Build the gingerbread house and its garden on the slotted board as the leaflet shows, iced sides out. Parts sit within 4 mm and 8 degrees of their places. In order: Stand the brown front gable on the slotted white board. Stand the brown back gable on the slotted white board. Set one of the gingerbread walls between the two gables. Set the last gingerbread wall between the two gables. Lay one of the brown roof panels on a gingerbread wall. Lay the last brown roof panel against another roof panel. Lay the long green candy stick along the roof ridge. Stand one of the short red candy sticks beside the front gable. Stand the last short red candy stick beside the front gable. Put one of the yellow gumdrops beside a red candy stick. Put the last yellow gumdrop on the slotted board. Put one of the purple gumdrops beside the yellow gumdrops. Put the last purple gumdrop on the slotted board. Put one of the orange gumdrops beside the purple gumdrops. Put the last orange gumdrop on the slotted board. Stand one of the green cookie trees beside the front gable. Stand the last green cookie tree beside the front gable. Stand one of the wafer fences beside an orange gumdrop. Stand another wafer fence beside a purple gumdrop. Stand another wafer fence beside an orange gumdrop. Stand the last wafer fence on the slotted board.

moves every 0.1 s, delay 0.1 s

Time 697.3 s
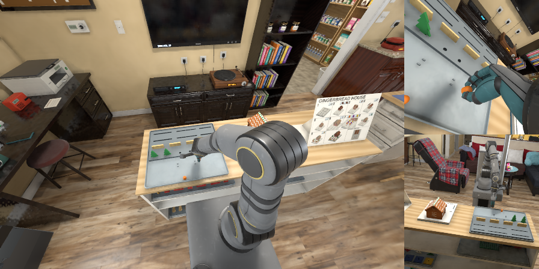C549 R502658344501598478497522598010t513527604i520551605m505549605e530549281

R569498513493478499500e526500502
R571499509498475499500
R571499507502473500500
R567498505506472502500
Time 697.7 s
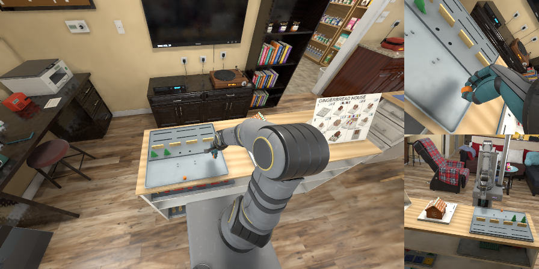C549 R520657347507596474476527593010t513527605i520551605m505549605e536549282

R565498504509472503500
R565497504513472506500
R566496505516471508500
R566495506517470511500
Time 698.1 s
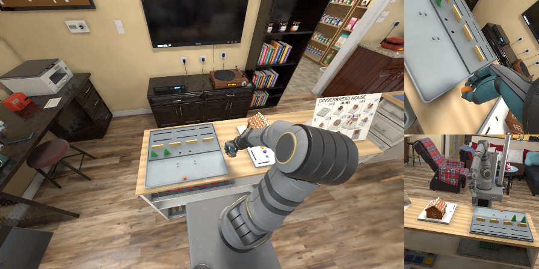C549 R541657348509598485448517584010t513527605i520551605m505549605e547550281

R567496507518469512500
R568498507517469514500
R570501507515470514500t500513496m500494497
R572506508511471513500
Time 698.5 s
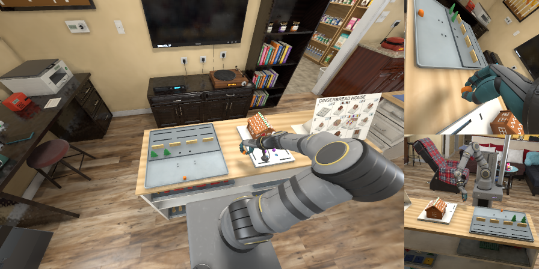C549 R561655351496600505422494563010t513527605i520551605m505549605e568558278

R574512508508473511500
R572519507505479508500
R568522507502486505500
R555521506
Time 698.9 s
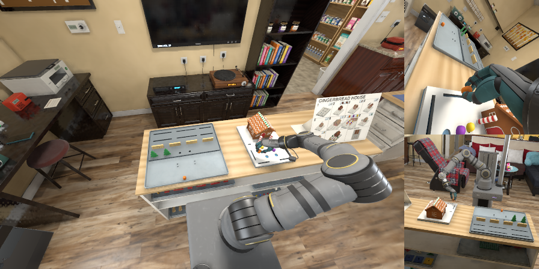C549 R583659354481598512410478538010t513527605i520551605m505549605e586575281

R541517505
R525511503
hold
Rt499509497i500496499m500495498
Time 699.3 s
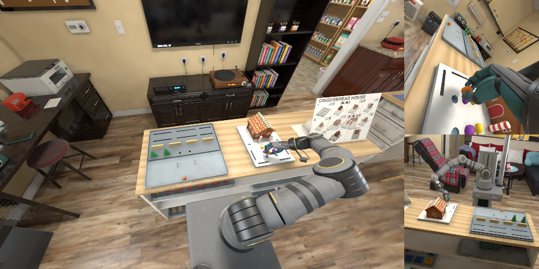C549 R596664355479597511409477534010t513527605i520551605m505549605e592588287

hold
hold
R500499501
R500500501
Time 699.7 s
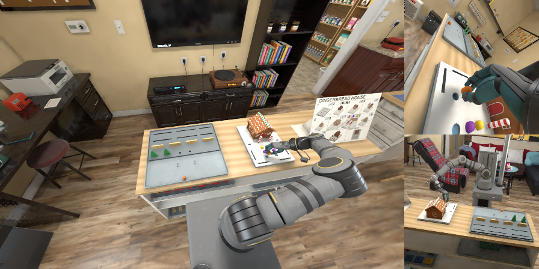C549 R597664356480597511409477534011t512527604i520550605m505549605e592589287

R500504501500499500500
R499509500499499500500
R499512500498499500500
R499513500497499500500
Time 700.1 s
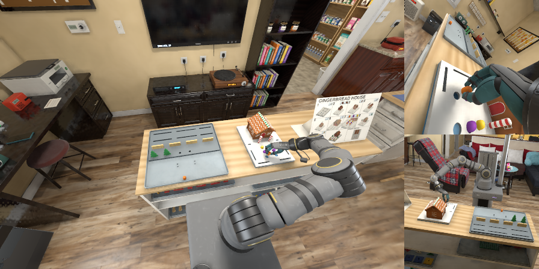C549 R597666356480597510408477533011t512527604i520550605m505549605e592590288

R499513500
R500511500
R501508500
R502505499
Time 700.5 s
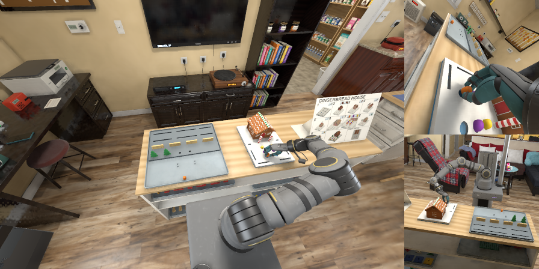C549 R597670355480598508408478533011t512527604i520550605m505549605e592592290

R503503499
R503502499
R501501500498500494500
R497501501495500487500t501509497i499497499m500494497
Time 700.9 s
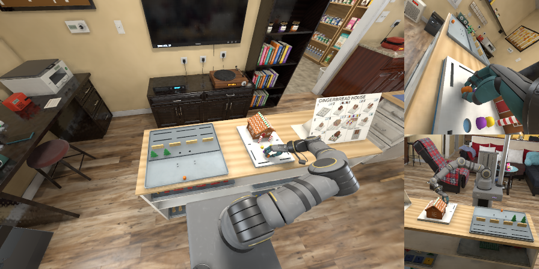C549 R598671355480598508408478533011t512527604i520550605m505549605e593594290

R495501502494500483500
R495501502494500483500
R496501502496500488500
hold
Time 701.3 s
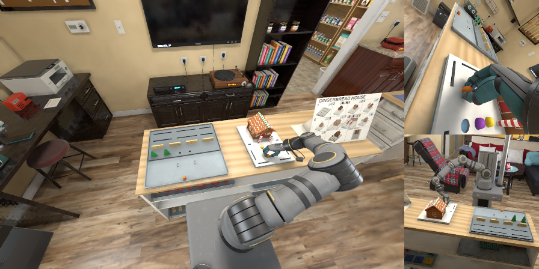C549 R597672355496600502406496534011t513527604i520550605m506549605e590587291

R499500501499500497500
hold
hold
hold
hold
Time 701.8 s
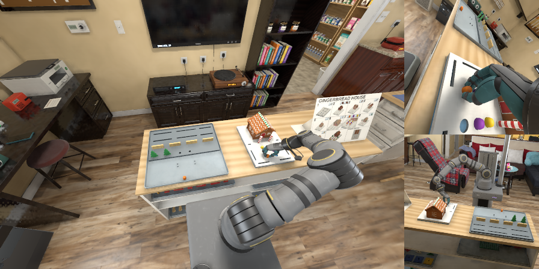C549 R597672355500600500406500534011t513527604i520550605m506549605e588585292

R499500500
R498500500
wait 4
R500500501500501500500
hold
R500500501501501500500t501507499i500498500m499496498
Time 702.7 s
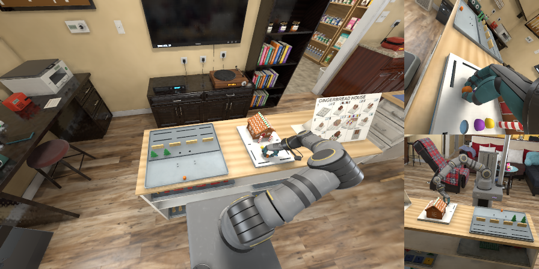C549 R597672355500600501406500534011t513527604i520550605m506549605e588585292

R500499500t500502500i500499500m500498500
Rt500499500i500501500m500501500
R500498500i500502500m500502500
R500496500t500498500i500502500m500502500
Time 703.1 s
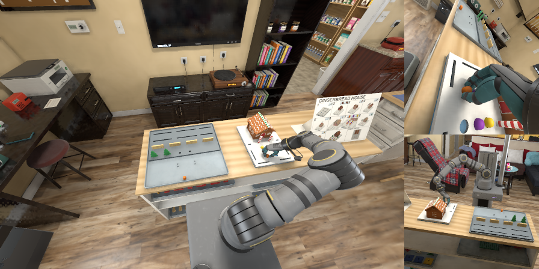C549 R597672355500600501406500535013t513525605i520551606m506550605e588585291

R500489500t500498500i500503500m500502500
R500482500t500495500i500506500m500506500
R500477501i500506500m500507500
R500477501
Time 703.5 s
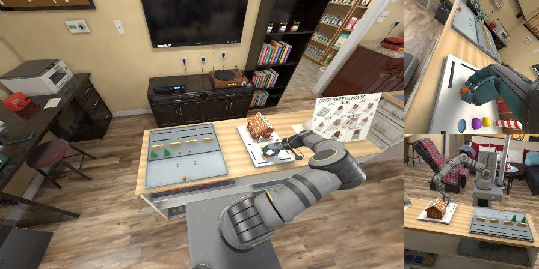C549 R597669355500600501406500535019t512523605i520555606m506553605e588583291

R500483500
hold
hold
hold
